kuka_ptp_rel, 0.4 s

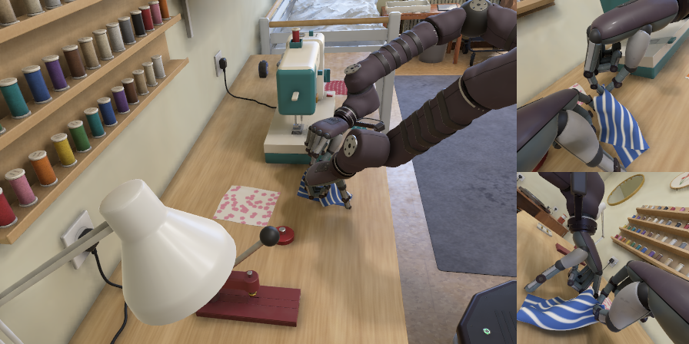R joints 34 59 46 81 28 20 -106, 748 -87 69, 38 41 -83, 47 69 56, 0, tips 15 36 139, 16 50 140, 7 37 65, -9 36 57, -23 35 52. L joints -11 55 1 93 -66 1 52, 711 -29 16, -7 -20 -98, -91 40 -2, 62, tips 15 13 141, 15 -94 141, 6 -35 76, -9 -32 66, -22 -32 60. Torso joints 462. Camera 677 841 674, 20 -81 -55, -98 -19 -8

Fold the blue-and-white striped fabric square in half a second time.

R: PTP_REL {A1 0.15, A2 0.38, A3 0.13, A4 0.09, A5 -0.06, A6 -0.22, A7 -0.34}
L: PTP_REL {A1 -16.69, A2 1.69, A3 -22.19, A4 2.34, A5 21.16, A6 -12.24, A7 -2.07}
L: GRIP(71.1)
L: SET_thumb({thumb_x 0.1, thumb_y 4.6, thumb_z -0.8})
L: SET_index({index_x 0.1, index_y -8.2, index_z -0.2})
L: SET_middle({middle_x 0.0, middle_y 0.0, middle_z 5.3})
L: SET_ring({ring_x 0.0, ring_y -0.3, ring_z 4.2})
L: SET_little({little_x 0.0, little_y 0.0, little_z 4.1})
